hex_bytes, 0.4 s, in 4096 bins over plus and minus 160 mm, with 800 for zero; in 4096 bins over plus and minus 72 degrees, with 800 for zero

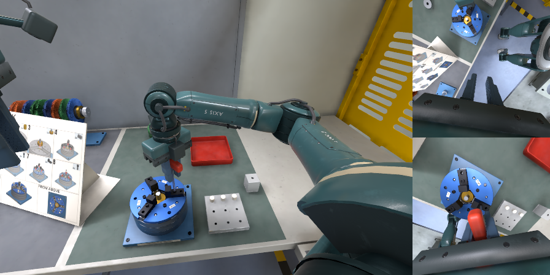R -89 365 359, 2 100 -3, 70 1 72, 17. L -248 148 187, 0 100 0, 37 0 -93, 22. Base. Head -37 34. Camera 527, 0 57 82, 100 0 0

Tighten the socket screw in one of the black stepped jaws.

7FD7F980283E7FBD74FFF800800800800800800CD0800800800800800
